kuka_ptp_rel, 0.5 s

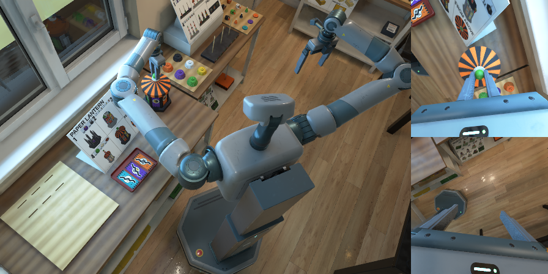R joints 13 112 12 120 -58 100 -148, 360 -484 475, 0 0 -100, 0 -100 0, 128. L joints 92 21 -91 65 -88 90 150, 750 147 242, 0 0 -100, 96 27 0, 27. Torso joints 734. Base. Camera -291 456 1490, 42 -28 -87, -41 -91 9

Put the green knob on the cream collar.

R: PTP_REL {A1 -0.09, A2 0.07, A3 0.05, A4 0.01, A5 0.03, A6 -0.06, A7 0.02}
L: PTP_REL {A1 -0.39, A2 0.03, A3 -0.07, A4 0.03, A5 -0.20, A6 -0.36, A7 -1.01}
L: GRIP(0.0)
